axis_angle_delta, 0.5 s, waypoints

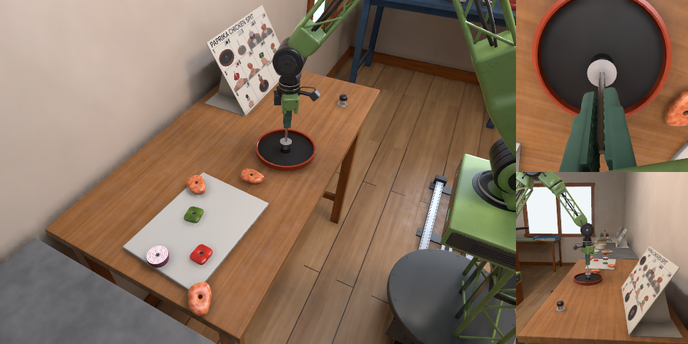R 723 128 107, 0 0 -100, -53 85 0, 7. Base. Camera 345 1008 815, 35 -63 -69, -88 -48 -1

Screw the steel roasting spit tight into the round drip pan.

position: 0.0 0.0 0.0; rotation: 0.00 0.00 -1.00 45.6; gripper: 0.0
base: 0.0 0.0 0.0
